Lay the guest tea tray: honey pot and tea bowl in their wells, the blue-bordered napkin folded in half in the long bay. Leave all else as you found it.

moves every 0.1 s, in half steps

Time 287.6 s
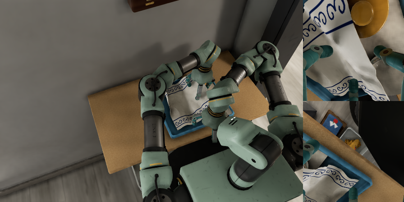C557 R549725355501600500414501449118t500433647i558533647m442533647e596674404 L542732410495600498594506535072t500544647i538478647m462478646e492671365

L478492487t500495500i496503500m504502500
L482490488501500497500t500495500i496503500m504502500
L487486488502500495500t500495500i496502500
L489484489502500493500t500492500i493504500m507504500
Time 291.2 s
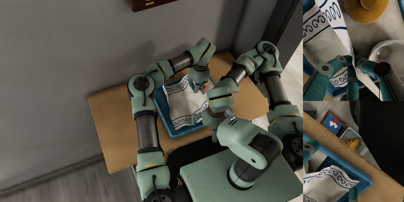C557 R549725355501600500414501449118t500433647i558533647m442533647e596674404 L540725407500600500594500535000t500507649i507495649m494495649e484667364

L479492489505500490500
L473492485506500487500
L468492485507500484500
L467494483506500483500e431530484
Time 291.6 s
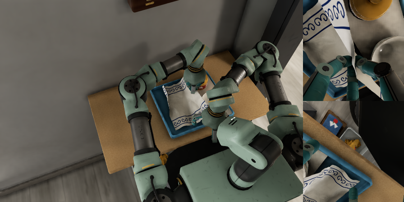C557 R549725355501600500414501449118t500433647i558533647m442533647e596674404 L537725406505600502594495535000t500507648i506495649m494495649e476669362

L467494483505500481500
R499498498 L466498483507500480500
L466500483507500480500t500482490
L464502484508500477500
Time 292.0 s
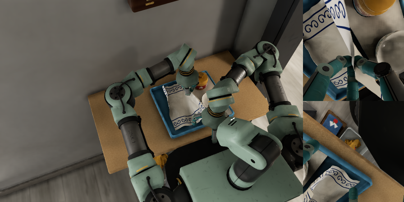C557 R549725355501600500414501449118t500433647i558533647m442533647e596674404 L531724403517598507592482534000t500507648i506495649m494494649e464674359

L466506483508500477500
L464508486510500477500
L467508487510500477500
L467508487509500475500
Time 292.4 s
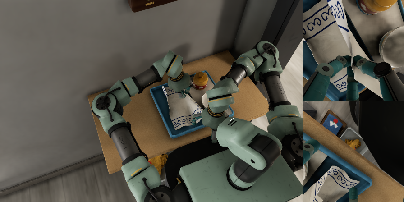C557 R549725355501600500414501449118t500433647i558533647m442533647e596674404 L526725402528595511590470533000t500507648i506495649m494494649e453681354

L467508487508500476500
L468510485508500476500
L468514485508500477500
L471516486510500477500
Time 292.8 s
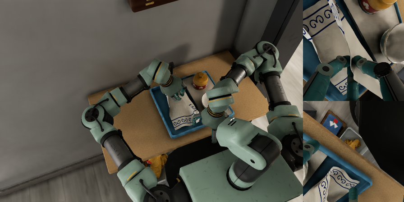C557 R549725355501600500414501449118t500433647i558533647m442533647e596674404 L521727400541590515584457531000t500507648i506495649m494494649e443690347

L473520487510500477500
L474520489508500477500
L479520489507500480500
L484516491505500485500
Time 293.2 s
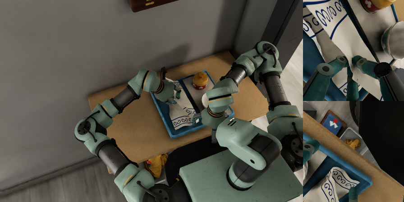C557 R548725355501600500414501449118t500433647i558533647m442533647e596674404 L517731398553582520577443529000t500507648i506495649m494494649e436699340

L491508493505500490500
R501498497
hold
hold
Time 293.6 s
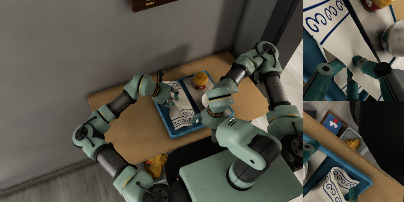C557 R548725355501600500414501449118t500433647i558533647m442533647e596674404 L515732398557579522575439528000t500507648i506495649m494494649e434702337

hold
hold
hold
L502498499
hold
L504498499
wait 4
L499500498499502498500
L497502499501504497500
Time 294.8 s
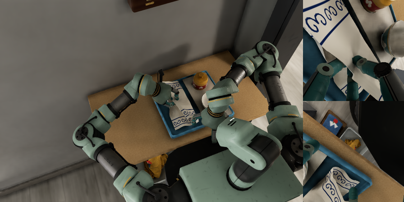C557 R548725355501600500414501449118t500433647i558533647m442533647e596674404 L516732398557580522575439528000t500507648i506495649m494494649e434702337

L496508500502504495500
L494510500504504494500
L494514500503506492500
L494512500503506492500
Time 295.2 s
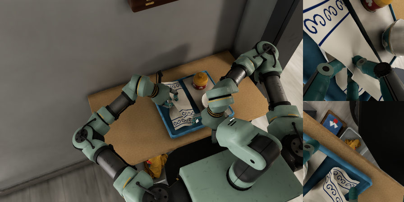C557 R548725355501600500414501449118t500433647i558533647m442533647e596674404 L515734398560577521573437525000t500507648i506495649m494494649e433704335

L494512500501506491500
L496512500502506493500
L496512500502506493500
L496512500503506492500
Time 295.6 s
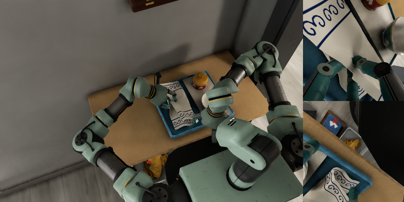C557 R548725355501600500414501449118t500433647i558533647m442533647e596674404 L514736398564574519571433522000t500507648i506495649m494494649e433707334

L496512500503506492500
L496512500503506492500
L496514500502506493500
L496514500502506493500
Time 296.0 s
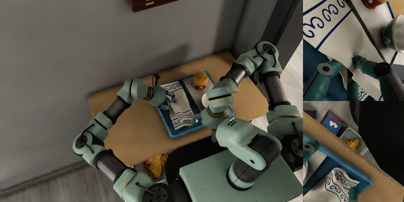C557 R548725355501600500414501449118t500433647i558533647m442533647e596674404 L513738398568571518569430518000t500507648i506495649m494494649e433710332

L496514500502506493500
L496512501502506493500
L497512499502504493500
L498510501502504495500
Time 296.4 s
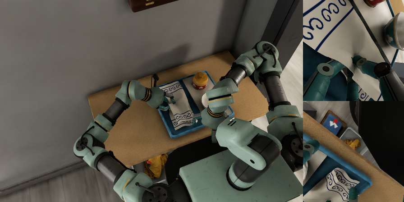C557 R548725355501600500414501449118t500433647i558533647m442533647e596674404 L512741399571568516566427516000t500507648i506495649m494494649e433713331

L498506501502504495500
hold
L501500497
hold
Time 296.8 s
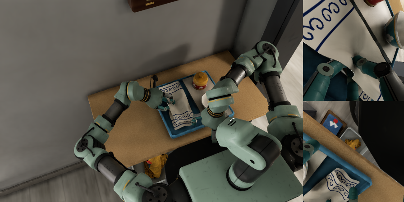C557 R548725355501600500414501449118t500433647i558533647m442533647e596674404 L512742399573566516565425514000t500507648i506494649m494494649e433714330

hold
hold
R497498503499494498500t500505500i499500500m502499500 L502498499
R491498510501488497500t500509500i493497500m507496500
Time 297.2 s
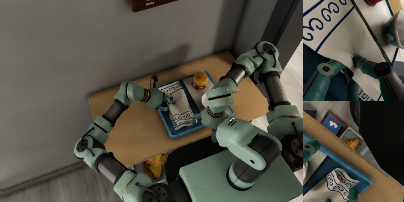C557 R548725355502600500415501448116t500435647i558533647m443533647e596674404 L512742399573566516565425514000t500507648i506494649m494494649e433714330

R482498520500478496500t500512500i491495500m510495500
R476498527502470495500i491495500m510495500
R473498530500464496500t500506500i491495500m510495500
R474498532500462496500i491495500m510494500
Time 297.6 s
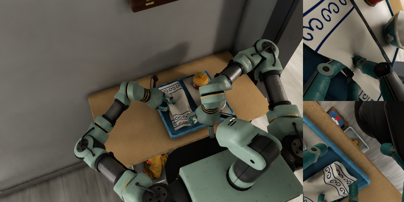C557 R544725359504600501424504435092t500446647i547527647m454527647e595671403 L512742399573566516565425514000t500507648i506494649m494494649e433714330

R474500532500460496500t500504500i491494500m510494500
R475502529502462495500t500506500i490494500m510494500
R475502529502462495500t500507500i490494500m510494500
R475502529500462496500t500509500i489494500m511494500
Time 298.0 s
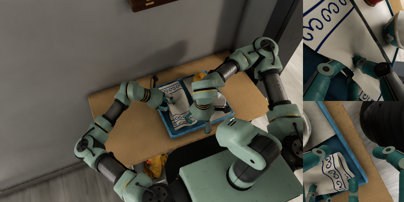C557 R540725365507600502440506420070t500452647i536521647m466520647e594668403 L512742399573566516565425514000t500507648i506494649m494494649e433714330

R474504532500460494500t500512499i489494499m511494499
R473506534500458494500t500512499i489493499m511494499
R470512538500456494500t500513500i489493500m511494500
R468518540500454494500t500505500i495497500m504497500
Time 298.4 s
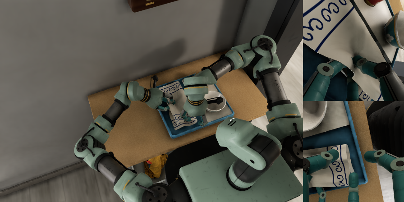C557 R535727371510599504462507408041t500467647i524513647m478513647e591665402 L512742399573566516565425514000t500507648i506494649m494494649e433714330

R471526537497458493500t500505500i495498500m504498500
R478532532497462493500t500505500i495497500m504497500
R485536523498472494500
R493538516t500505500i495497500m504497500
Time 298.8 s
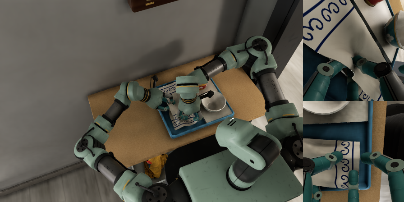C557 R532732376513599504481507402031t500472647i519510647m482510647e588665402 L512742399573566516565425514000t500507648i506494649m494494649e433714330

R498540507502492499500t500505500i495497500m505497500
R501544504t500505500i495497500m505498500
R503542501t500505500i495497500m505498500
R502534499t500505500i495497500m505497500
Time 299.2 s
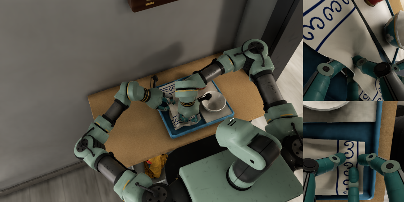C557 R532740377514599505484508402019t500478647i513507647m487508647e587670402 L512742399573566516565425514000t500507648i506494649m494494649e433714330

R502520499t500505500i494497500m505497500
R501508497t500505500i494497500m505497500
Rt500505500i494497500m505497500
Rt500505500i494497499m505497500
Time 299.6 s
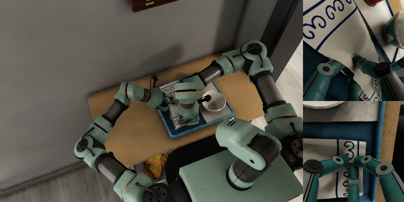C557 R531742377514599505483508402006t500484647i507504648m492505647e586672402 L512742399573566516565425514000t500507648i506494649m494494649e433714330

Rt500505500i494497499m505497499
Rt500505500i494497499m506497499
Rt500505500i494497499m507497499
Rt500506500m507497499
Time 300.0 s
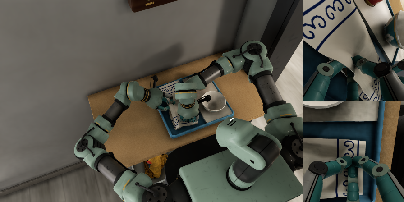C557 R531742377514599505483508402000t500489647i506502649m493503649e586672402 L512742399573566516565425514000t500507648i506494649m494494649e433714330

R504498500t500506500
Rt500507499
Rt500508499
Rt500508498
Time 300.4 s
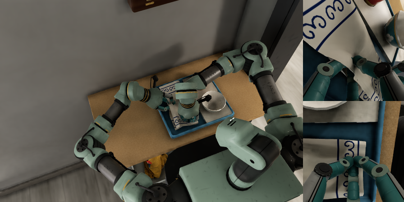C557 R532742377514599505483508402000t500492648i506503650m494503650e587672402 L512742399573566516565425514000t500507648i506494649m494494649e433714330

Rt500506496i490494494m510494494
Rt500512494i483490490m516490490
Rt500516490i478487484m522487484
Rt500517491i477487484m523487484
R504500499
R506502500t500516491
R510504503499500503500
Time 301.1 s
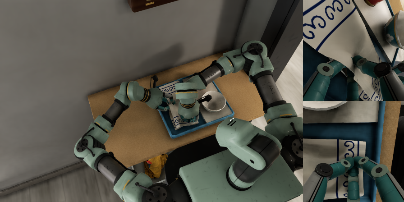C557 R532742377514599505483508402000t500494648i505503649m495503649e587672403 L512742399573566516565425514000t500507648i506494649m494494649e433714330

R512506504
R514506503
R514506503
R514506503
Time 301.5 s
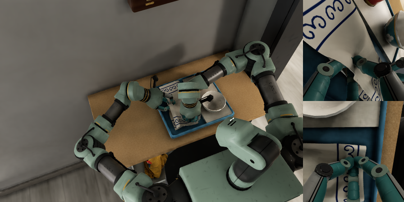C557 R534743378512599505483507402000t500494648i505503649m495503649e590673403 L512742399573566516565425514000t500507648i506494649m494494649e433714330

R512506504
R514504503
R515502505
R517502504
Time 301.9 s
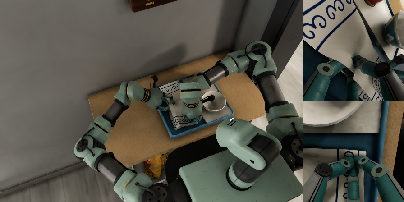C557 R536744379512599505483507402000t500494648i505503649m495503649e592673403 L512742399573566516565425514000t500507648i506494649m494494649e433714330

R515500505
R514500503
R514500503
R514500503
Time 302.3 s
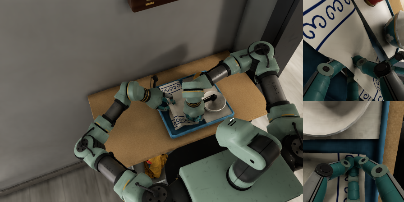C557 R538745380512599505483507402000t500494648i505503649m495503649e594674404 L512742399573566516565425514000t500507648i506494649m494494649e433714330

R513500501
hold
R506498500
hold
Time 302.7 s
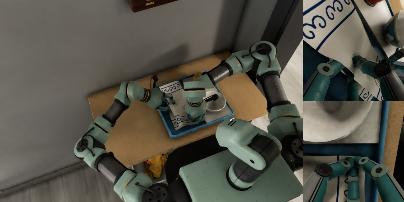C557 R539745380512599505483507402000t500494648i505503649m495503649e596674404 L512742399573566516565425514000t500507648i506494649m494494649e433714330

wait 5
R502500499
R502504499
R501506497
R501508497
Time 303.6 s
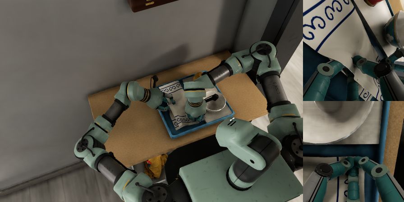C557 R540745380512599505483507402000t500494648i505503649m495503649e596674404 L512742399573566516565425514000t500507648i506494649m494494649e433714330

R501506497
R502508499
hold
R504508499
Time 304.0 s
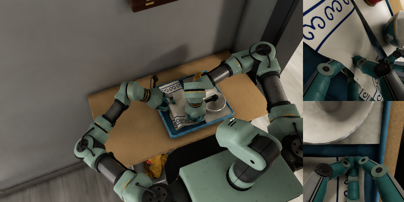C557 R539746380512599505483507402000t500494648i506503649m495503649e596674404 L512742399573566516565425514000t500507648i506494649m494494649e433714330

R504508499
hold
hold
hold
hold
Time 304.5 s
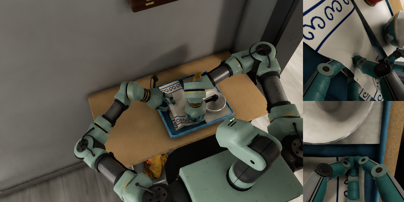C557 R539746380512599505483507402000t500494648i506503649m495503649e596675404 L512742399573566516565425514000t500507648i506494649m494494649e433714330

R504506499
hold
hold
R504508499
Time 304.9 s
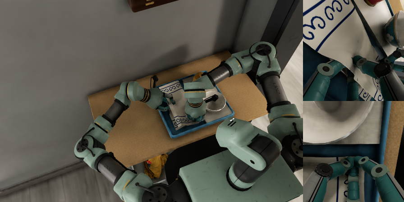C557 R539746380512599505483507402000t500494648i506503649m495503649e596674404 L512742399573566516565425514000t500507648i506494649m494494649e433714330

hold
hold
hold
hold
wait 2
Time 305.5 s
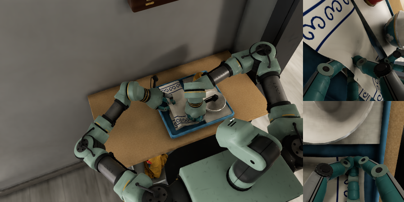C557 R539746380512599505483507402000t500494648i506503649m495503649e596675404 L512742399573566516565425514000t500507648i506494649m494494649e433714330

hold
hold
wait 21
R502496499
R502482499499500498500
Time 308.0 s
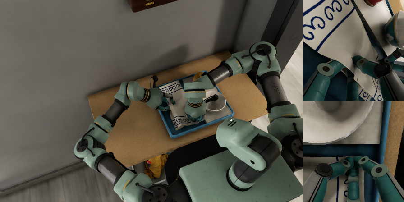C557 R539746380512599505483507402000t500494648i506503649m495502649e596674404 L512742399573566516565425514000t500507648i506494649m494494649e433714330

R502464499499498498500
R502446499
R505436507498496501500
R506432521499496503500
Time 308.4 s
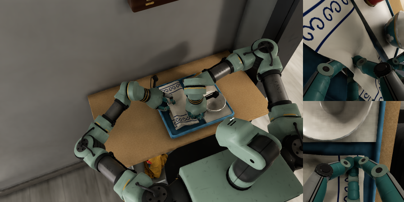C557 R540741381513599505484507401000t500494648i505503649m495503649e596670403 L512742399573566516565425514000t500507648i506494649m494494649e433714330

R506438538498494505500
R503444552498494507500
R501458558498494507500t500502499i498499497m502499497
R498468561500494506500
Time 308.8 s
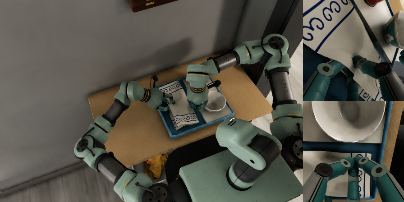C557 R540730388509599504488505401000t500494648i506504649m495503649e602664402 L512742399573566516565425514000t500507648i506494649m494494649e433714330

R496478562501492504500m502499497
R495484564t500506497i493495495m507496495
R491488566503492501500t500510495i487492492m512492492
R486490570503492501500t500511494i486491491m514491491
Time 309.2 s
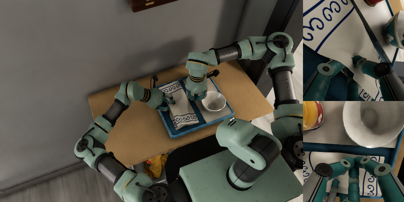C557 R539727399508600504491505401000t500494647i506505648m494504648e604661402 L512742399573566516565425514000t500507648i506494649m494494649e433714330

R480492570503492501500t500512494i485490490m515491490
R473494568502492499500t500511494m514491491
R466498562502494499500
R459500555503494497500i486491491m514491491
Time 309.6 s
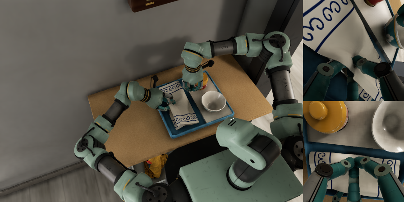C557 R535727410508600505496506400000t500495647i506505648m494504648e601661401 L512742399573566516565425514000t500507648i506494649m494494649e433714330

R451506551505492496500
R444512548506492493500
R443518546507492491500
R445524541506494489500
